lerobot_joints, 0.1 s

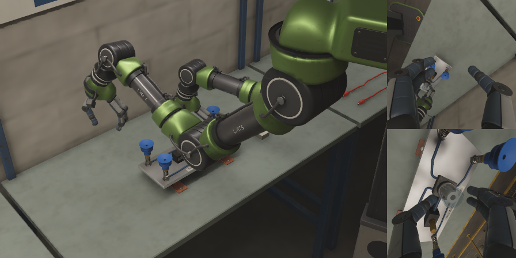R joints 7 20 70 6 -73 161, 570 -288 128, -36 -8 -93, -91 -18 37, 57, tips 0 -37 145, 12 37 147, -12 37 146. L joints -18 37 80 -16 -84 -155, 690 55 350, -7 -1 -100, 98 17 -7, 64, tips 0 41 145, 12 -40 146, -12 -40 146. Torso joints 795. Base. Camera -142 1070 1284, 38 -70 -60, -89 -46 -2
{"right_j1.pos": 7.1, "right_j2.pos": 20.2, "right_j3.pos": 70.4, "right_j4.pos": 5.8, "right_j5.pos": -73.1, "right_j6.pos": 160.5, "right_grip.pos": 45, "right_thumb_x.pos": 0.0, "right_thumb_y.pos": -37.4, "right_thumb_z.pos": 145.1, "right_index_x.pos": 11.5, "right_index_y.pos": 37.2, "right_index_z.pos": 146.5, "right_middle_x.pos": -11.5, "right_middle_y.pos": 36.9, "right_middle_z.pos": 146.3, "left_j1.pos": -17.6, "left_j2.pos": 36.9, "left_j3.pos": 79.7, "left_j4.pos": -15.9, "left_j5.pos": -84.0, "left_j6.pos": -155.3, "left_grip.pos": 51, "left_thumb_x.pos": 0.0, "left_thumb_y.pos": 41.2, "left_thumb_z.pos": 145.4, "left_index_x.pos": 11.5, "left_index_y.pos": -39.7, "left_index_z.pos": 146.2, "left_middle_x.pos": -11.5, "left_middle_y.pos": -39.7, "left_middle_z.pos": 146.3, "t1.pos": 794.9, "forward.pos": 0.0, "left.pos": 0.0, "turn_left.pos": 0.0}

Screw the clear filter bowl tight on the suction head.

{"right_j1.pos": 7.0, "right_j2.pos": 19.4, "right_j3.pos": 78.8, "right_j4.pos": 5.6, "right_j5.pos": -80.8, "right_j6.pos": 161.3, "right_grip.pos": 46, "right_thumb_x.pos": 0.0, "right_thumb_y.pos": -37.7, "right_thumb_z.pos": 145.1, "right_index_x.pos": 11.5, "right_index_y.pos": 36.9, "right_index_z.pos": 146.5, "right_middle_x.pos": -11.5, "right_middle_y.pos": 37.0, "right_middle_z.pos": 146.2, "left_j1.pos": -17.6, "left_j2.pos": 36.9, "left_j3.pos": 79.8, "left_j4.pos": -15.9, "left_j5.pos": -84.0, "left_j6.pos": -155.3, "left_grip.pos": 51, "left_thumb_x.pos": 0.0, "left_thumb_y.pos": 41.3, "left_thumb_z.pos": 145.4, "left_index_x.pos": 11.5, "left_index_y.pos": -40.1, "left_index_z.pos": 146.2, "left_middle_x.pos": -11.5, "left_middle_y.pos": -39.8, "left_middle_z.pos": 146.3, "t1.pos": 795.0, "forward.pos": 0.1, "left.pos": 0.0, "turn_left.pos": 0.0}
